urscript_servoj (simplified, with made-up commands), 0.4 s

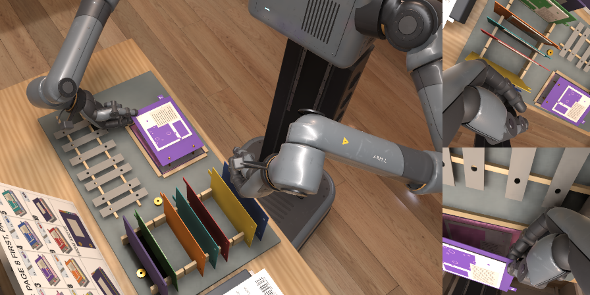R joints 31 56 -45 81 106 -104 69, 398 -260 64, -75 65 -7, -6 -17 -98, 0, tips 15 42 122, 24 49 123, 6 51 123, -14 43 56. L joints 30 57 -23 125 99 -91 111, 432 85 257, -50 -79 -36, -34 -20 92, 5, tips 17 -36 124, 24 -58 124, 6 -58 124, -14 -58 121. Torso joints 730. Camera 903 357 1091, -47 -31 -83, -63 77 6
right: servoj([0.5365, 0.9828, -0.7847, 1.4097, 1.8452, -1.8196, 1.2093])
right: rq_move(255)
right: set_thumb([0.015, 0.042, 0.122])
right: set_index([0.024, 0.049, 0.123])
right: set_middle([0.006, 0.051, 0.123])
right: set_ring([-0.014, 0.043, 0.056])
left: servoj([0.5198, 0.9995, -0.4076, 2.1732, 1.7263, -1.5948, 1.9398])
left: rq_move(241)
left: set_thumb([0.017, -0.036, 0.124])
left: set_index([0.024, -0.058, 0.124])
left: set_middle([0.006, -0.058, 0.124])
left: set_ring([-0.014, -0.058, 0.121])
set_torso([0.730])

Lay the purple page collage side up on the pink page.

right: servoj([0.5392, 0.9779, -0.7883, 1.4019, 1.8407, -1.8203, 1.2088])
right: set_thumb([0.017, 0.059, 0.115])
right: set_index([0.023, 0.038, 0.117])
right: set_middle([0.006, 0.042, 0.119])
left: set_thumb([0.017, -0.036, 0.123])
left: set_index([0.024, -0.057, 0.124])
left: set_middle([0.006, -0.058, 0.125])
